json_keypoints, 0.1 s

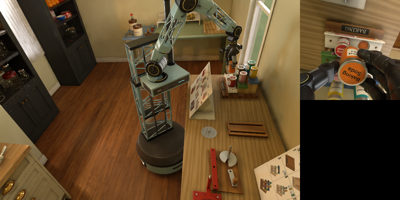R 287 564 261, 5 11 -99, -85 52 1, 47, tips 0 -32 175, 30 22 177, 0 39 179, -30 21 176. Base. Camera 1201 -566 1084, -71 29 -64, 47 87 -12
{"arm": {"points": [280.4, 551.0, 380.5, 315.1, 546.5, 260.9, 258.0, 581.6, 261.9], "thumb": [0.0, -31.8, 175.1], "index": [30.3, 22.4, 176.7], "middle": [0.0, 38.5, 178.7], "ring": [-30.3, 21.1, 176.4]}, "base": [0.0, 0.0, 0.000]}

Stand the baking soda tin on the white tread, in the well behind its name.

{"arm": {"points": [246.6, 593.9, 366.1, 278.3, 601.8, 247.7, 227.6, 615.4, 246.7], "thumb": [0.0, -10.8, 168.1], "index": [30.3, 13.9, 173.8], "middle": [0.0, 17.3, 174.4], "ring": [-30.3, 13.5, 173.7]}, "base": [0.1, 0.0, 0.000]}
